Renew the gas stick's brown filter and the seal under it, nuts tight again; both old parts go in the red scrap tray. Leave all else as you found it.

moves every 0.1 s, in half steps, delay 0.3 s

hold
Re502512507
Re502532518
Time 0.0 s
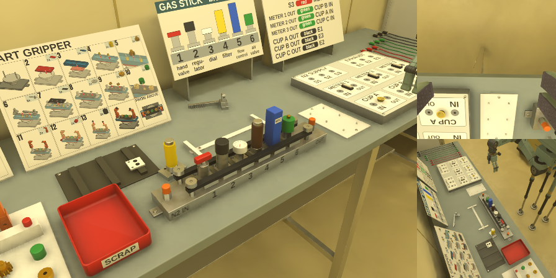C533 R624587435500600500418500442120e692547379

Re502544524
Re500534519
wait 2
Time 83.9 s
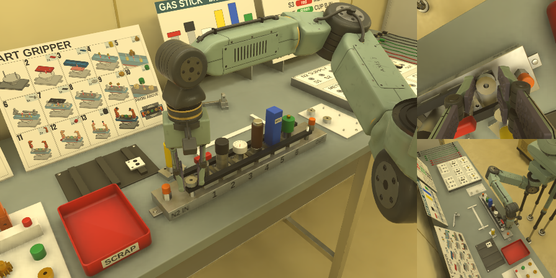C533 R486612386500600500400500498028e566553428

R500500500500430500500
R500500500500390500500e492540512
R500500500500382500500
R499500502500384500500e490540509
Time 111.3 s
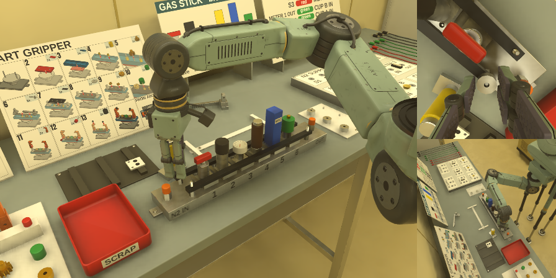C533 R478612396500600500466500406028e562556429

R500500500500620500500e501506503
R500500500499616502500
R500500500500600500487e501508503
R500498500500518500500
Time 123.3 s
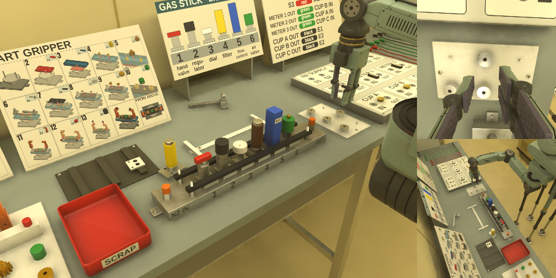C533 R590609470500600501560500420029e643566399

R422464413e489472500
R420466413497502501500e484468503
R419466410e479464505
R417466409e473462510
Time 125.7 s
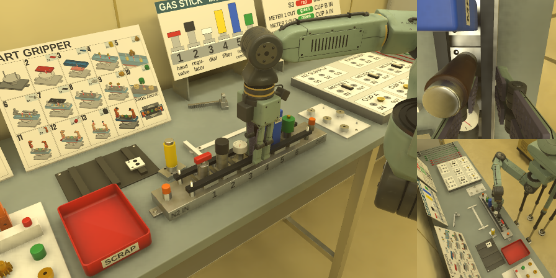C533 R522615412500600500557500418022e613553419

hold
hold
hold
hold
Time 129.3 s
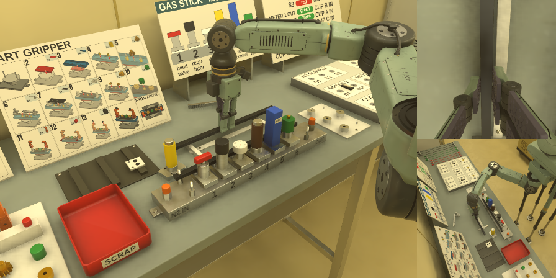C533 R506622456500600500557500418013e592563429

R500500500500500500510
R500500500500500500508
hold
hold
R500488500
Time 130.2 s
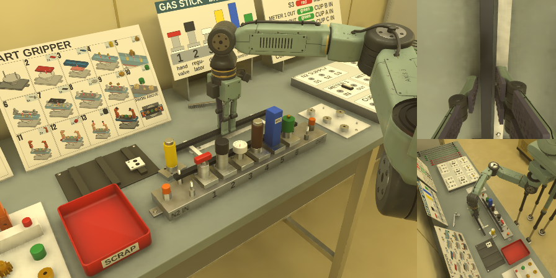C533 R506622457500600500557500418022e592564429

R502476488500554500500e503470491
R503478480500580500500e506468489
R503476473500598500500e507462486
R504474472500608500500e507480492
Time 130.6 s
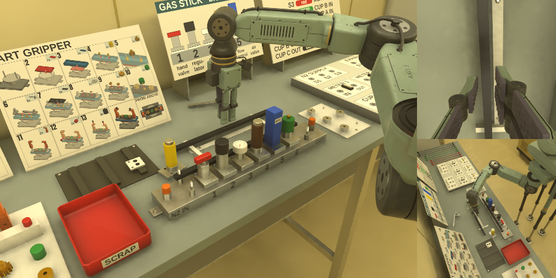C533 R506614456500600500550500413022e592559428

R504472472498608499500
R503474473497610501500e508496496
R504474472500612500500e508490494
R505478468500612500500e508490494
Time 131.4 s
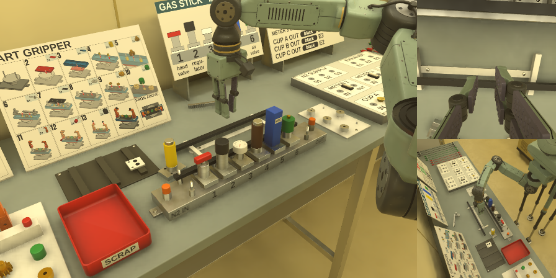C533 R508603444500600501414500448022e596550425

R504482463500612500500e509490493
R507492462500602500500e512498496
R513510462500582500500e515508499
R517524464498554499500
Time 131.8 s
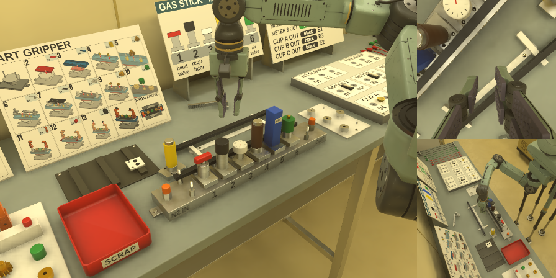C533 R509599436500600500404500530022e597548423

R518536466497526501500
R519544469499510502500
R519544475500502500500
R513538481
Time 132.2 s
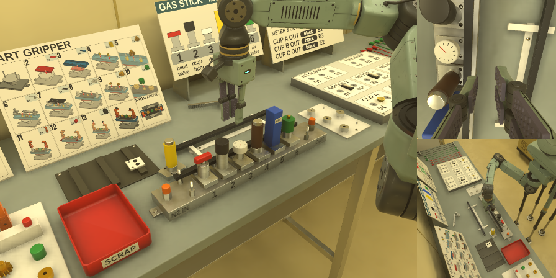C533 R511600428500600501440500580022e601548422

R505532491
R501530498
R500528500
R500520500
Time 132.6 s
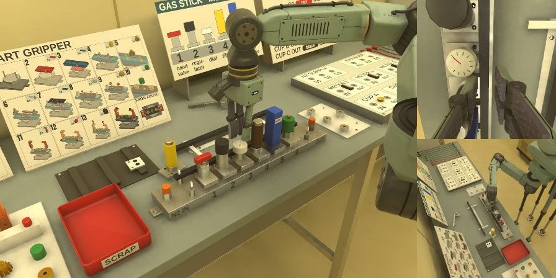C533 R515609423500600501443499582022e605552422

hold
R501500498500500500485
R500500500
hold
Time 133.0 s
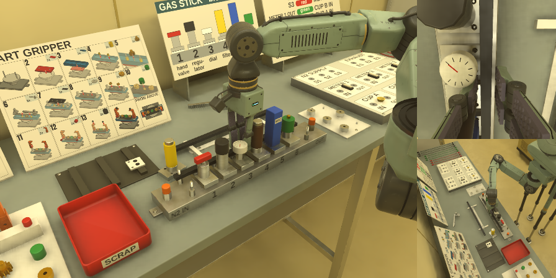C533 R515615422500600500443500582022e606555423

hold
hold
hold
hold
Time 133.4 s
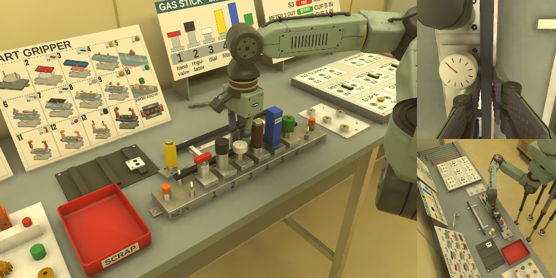C533 R515616422500600500443500582014e606555423

hold
hold
hold
R500486500
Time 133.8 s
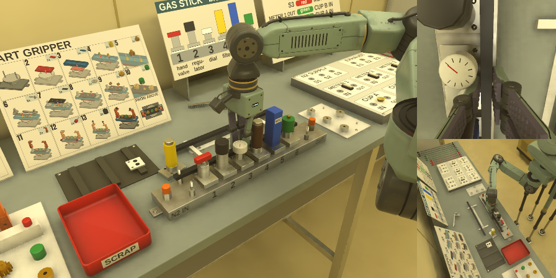C533 R515616422500600500443500582013e606555423

R500472500e500482494
R500464500
R499464502
R495462509
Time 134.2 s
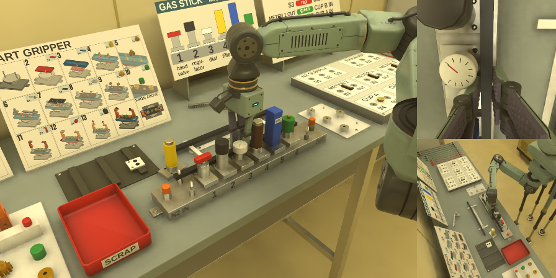C533 R515615422500600500443500582013e606554423

R490458518
R489456530
R494456547
R506470574
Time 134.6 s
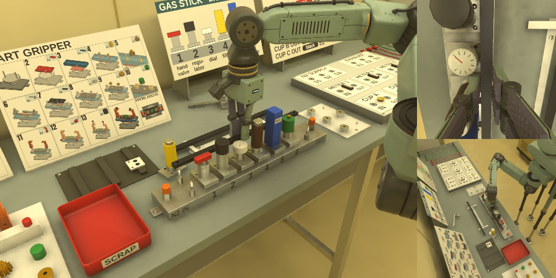C533 R515607423500600500443500582013e605550421

R515486596e499506502
R517522591e502516505
R515554571
R511576553
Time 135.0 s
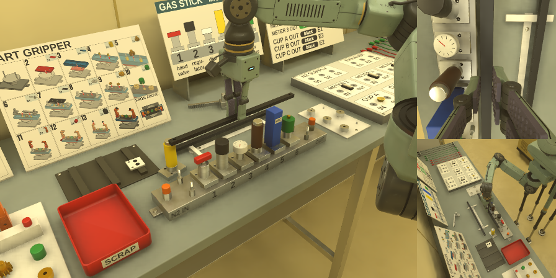C533 R514598434500600500443500582013e603549422

R507582534
R503570516
R501548504e505520504
R500532500e504510501
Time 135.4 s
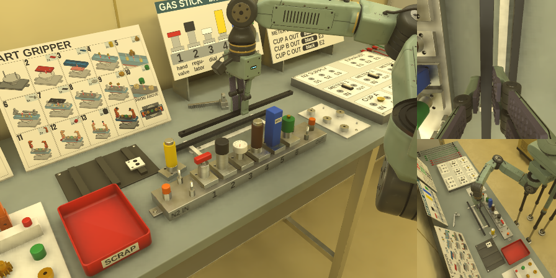C533 R517607450500600500443500582013e603555424

R501524498e504510501
R498520499e499506502
R500518500
R500510500
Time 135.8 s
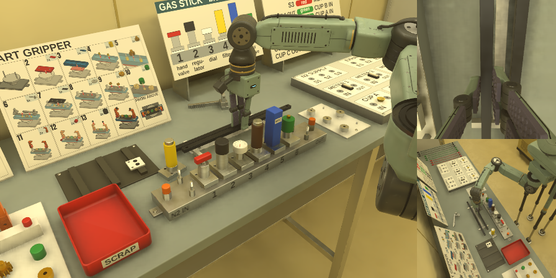C533 R518619452500600500443500582013e604561425

hold
hold
R500502500500500500510
R500502500500500500508
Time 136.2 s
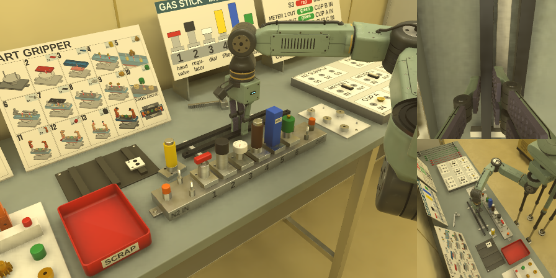C533 R518623452500600500443500582013e604562426

hold
hold
R501486498
R500464500
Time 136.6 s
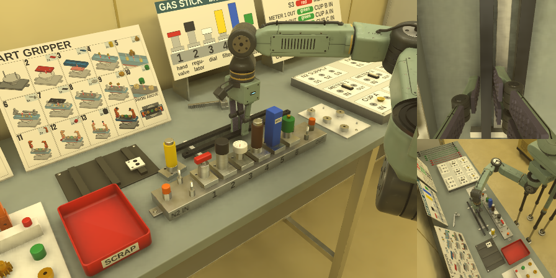C533 R518623452500600500443500582020e604563426

R500454500
R501456496
R503452486500500500520
R506438470e507464486
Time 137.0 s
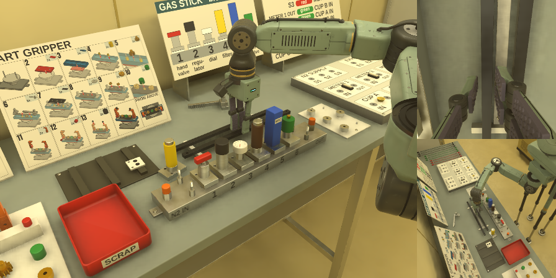C533 R518620452500600500443500582022e604561425

R510420455e511456481
R511404445e511450476
R514410431498500499500e514450473
R517430415e521460471
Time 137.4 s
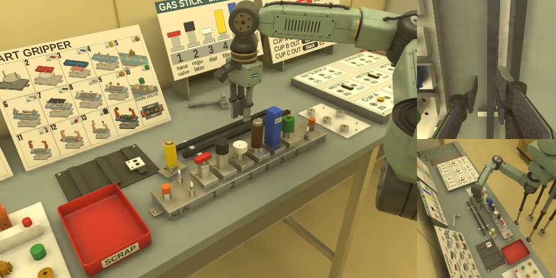C533 R518608449500600501443499582025e605556423

R519458409e524472474
R519490416e524486481
R513516439e519498490
R504534470
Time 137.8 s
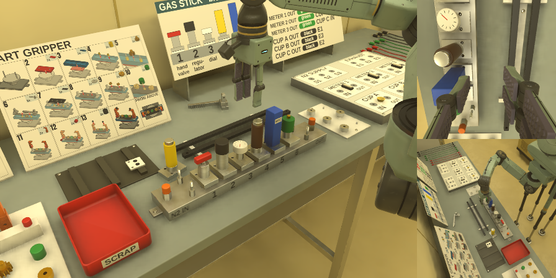C533 R521589434500600501443499582042e609545417

R501546490
R501552498
R500550500
R500546500
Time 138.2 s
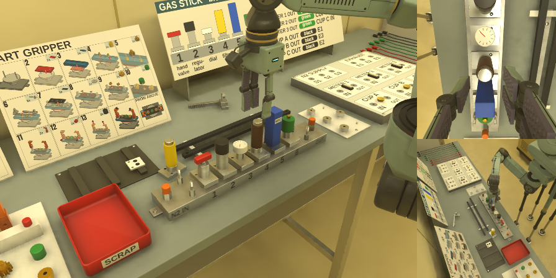C533 R524591420500600501443499582042e613544415

R500540500
R500536500
R500526500
R500510500
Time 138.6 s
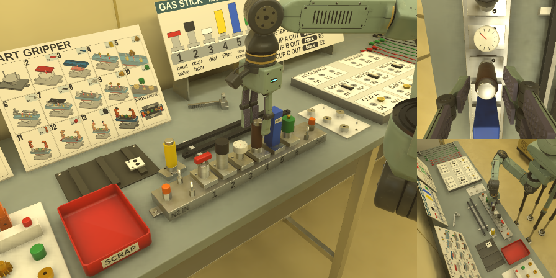C533 R524602420500600500443500582042e614549417

R500500500500500500473
hold
hold
hold
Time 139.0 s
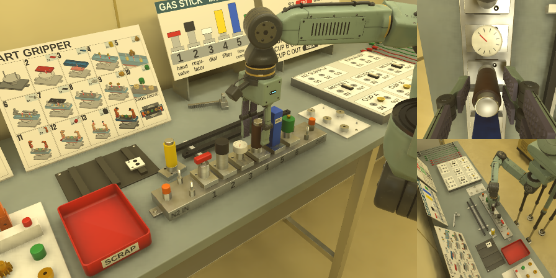C533 R524608420500600500443500582042e614552418

hold
hold
hold
hold
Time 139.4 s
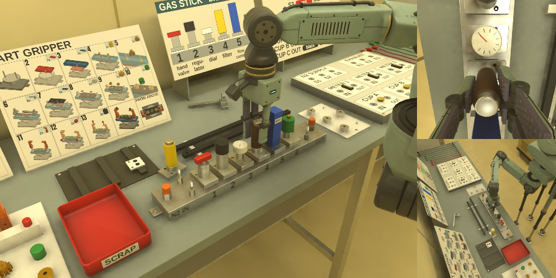C533 R524607420500600500443500582027e614552418

hold
hold
R500488500
R500474500e500484494
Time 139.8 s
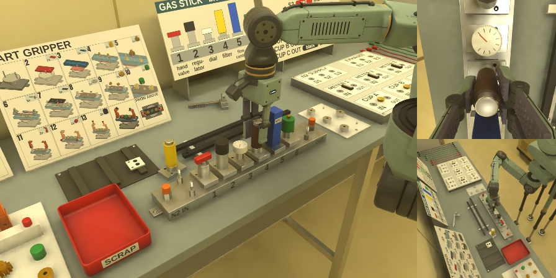C533 R524607420500600500443500582027e614552418

R500466500e499480491
R500460500e498482493
R499440502e497476490
R500418500e494468487
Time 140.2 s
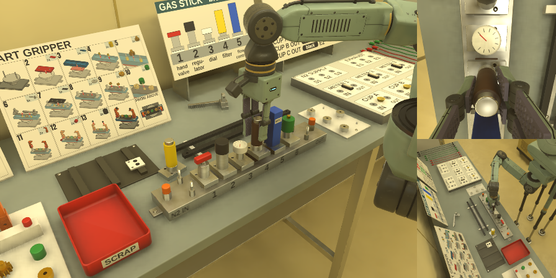C533 R524605420500600500443500582026e614550417

R501402498e488462485
R496400499e484460486
R486426493e475464491
R467460484
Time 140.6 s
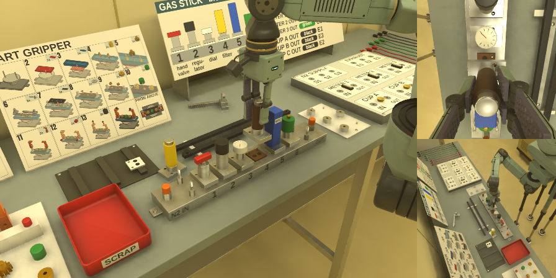C533 R524592420500600500443500582026e613545415

R437492469e438498527
R410512456e412506539
R397520449
R392520445e391500525
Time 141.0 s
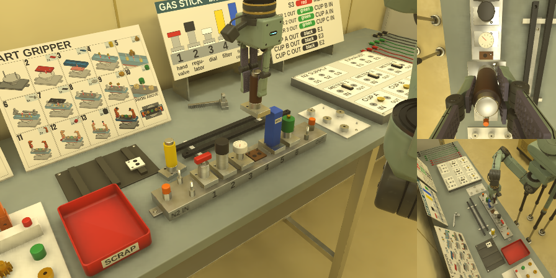C533 R520576418500600500443500582026e608537413

R390520444e383514525
R391522447
R388522444
R392522445
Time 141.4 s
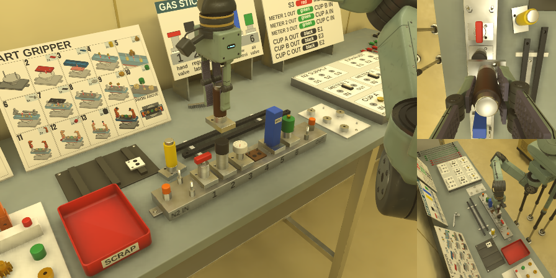C533 R499580408501600500443501582026e586537420

R392522445e383522489
R391524447e383532484
R391526447
R394530446
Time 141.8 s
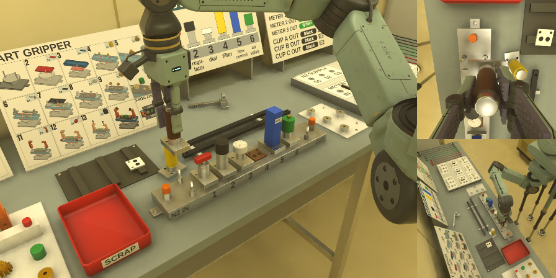C533 R475585396501600500443501582026e560538421

R401544450
R415558459
R437556469e445526474
R464540483e473516486
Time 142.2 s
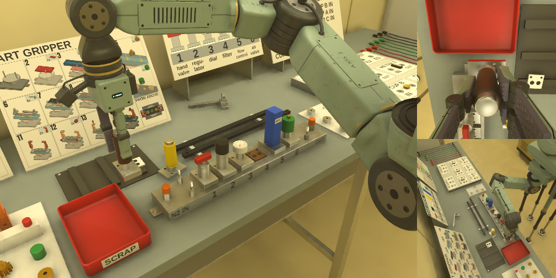C533 R451591384501600500443501582026e534544415

R484520492e486508493
hold
R499498502
hold
